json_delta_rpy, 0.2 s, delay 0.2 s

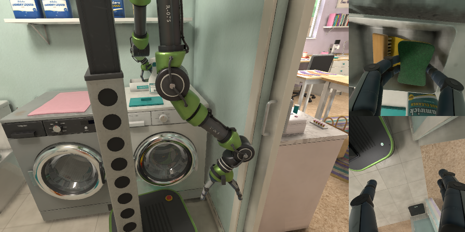R 254 -286 671, 7 -3 -100, 94 -34 8, 126, tips 0 -75 146, 12 74 147, -12 74 147. L 180 767 924, -2 8 -100, 98 -19 -4, 44, tips 0 44 146, 12 -19 148, -12 -17 148. Base. Camera -101 -761 1282, 29 87 -41, 95 -33 -2

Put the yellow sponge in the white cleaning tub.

{"left": {"position": {"x": -0.5, "y": -0.1, "z": -3.4}, "rotation": {"roll": 0.0, "pitch": 0.4, "yaw": 0.0}, "grip": 0.44, "index": {"index_x": 0.0, "index_y": -2.2, "index_z": -0.2}, "middle": {"middle_x": 0.0, "middle_y": -1.3, "middle_z": 0.1}}}
